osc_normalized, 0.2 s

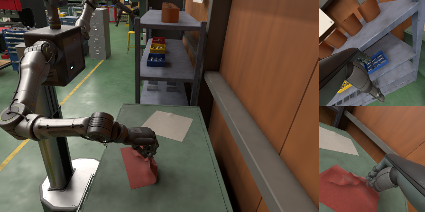R 648 -649 1158, 26 12 -96, 86 42 29, 0, tips 18 43 149, 29 58 149, 5 60 149, -12 51 67, -26 50 60. L 400 406 1498, 0 0 -100, -100 0 0, 114, tips 18 13 147, 25 -124 148, 5 -125 149, -15 -125 145, -33 -123 122. Camera 680 -1287 1707, 0 88 -47, 100 2 5

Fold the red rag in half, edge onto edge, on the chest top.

[-0.055, -0.006, 0.025, 0.024, -0.043, 0.012, 1.00, 0.000, 0.000, 0.000, 0.000, 0.000, 0.000, 0.000, 0.000, 0.000, 0.000, 0.000, 0.000, 0.000, 0.000, 0.000, -0.003, -0.001, 0.000, 0.000, 0.000, 0.000, -1.00, 0.000, 0.000, 0.000, 0.000, 0.000, 0.000, 0.000, 0.000, 0.000, 0.000, 0.000, 0.000, 0.000, 0.000, 0.000]
